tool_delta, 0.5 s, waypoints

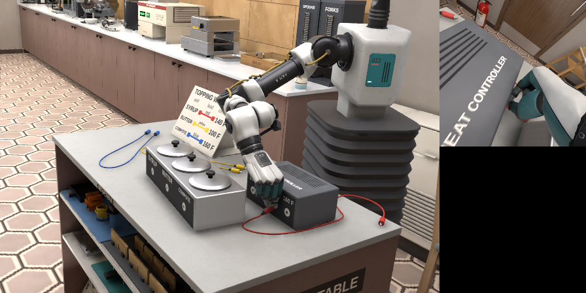R 156 550 1161, 8 100 5, 54 0 -84, 0, tips 12 42 122, 17 50 123, 6 45 63, -10 43 56, -22 42 51. Base. Camera 600, 2 33 94, 100 -5 0

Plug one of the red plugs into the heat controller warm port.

R504499501t503500503i499506503m500499512r500497510l501497509 B500500500
